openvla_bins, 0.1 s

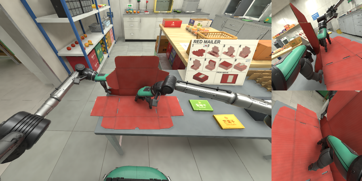R 42 78 546, 0 69 72, -84 -39 37, 61, tips 14 -6 124, 14 97 126, 6 43 72, -10 41 64, -22 39 58. L -128 -3 568, 49 73 48, -87 40 27, 42, tips 15 -8 117, 15 -86 118, 6 -43 74, -10 -40 66, -21 -39 60. Base. Head 2 36. Camera 463, 0 -69 -72

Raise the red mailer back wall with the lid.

128 128 128 128 128 128 123 128 129 128 128 127 128 128 128 127 128 128 126 128 128 127 128 128 129 133 132 132 110 128 128 128 128 128 128 128 128 128 128 128 128 128 128 128 128 128 128 128 128
